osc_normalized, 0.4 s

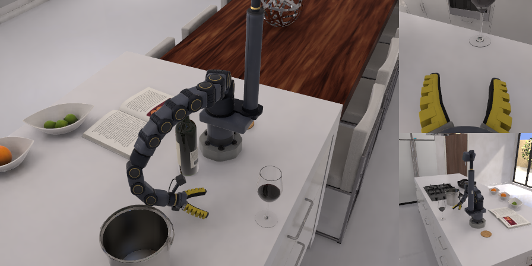R 329 101 54, -55 77 -32, 83 53 -15, 63. Camera 1145 570 1088, -68 -39 -62, -48 88 -3

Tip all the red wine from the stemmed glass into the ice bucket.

[-0.088, 0.419, 0.110, 0.361, 0.011, -0.057, -0.41]
